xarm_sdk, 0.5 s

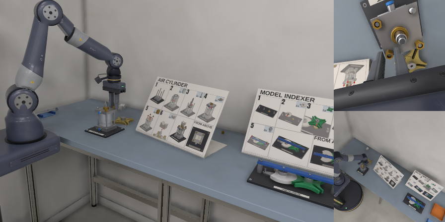R 420 -180 129, 0 0 -100, 4 100 0, 20. Base. Camera -584 -1074 523, 82 48 -30, 52 -85 5
arm.set_servo_cartesian([420.4, -179.6, 129.1, 179.8, -0.1, 177.8])
arm.set_gripper_position(155)
base.move(0.0, 0.0, 0.0)

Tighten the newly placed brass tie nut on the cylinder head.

arm.set_servo_cartesian([420.3, -179.9, 129.0, 179.8, 0.3, 240.5])
base.move(0.1, 0.1, 0.0)
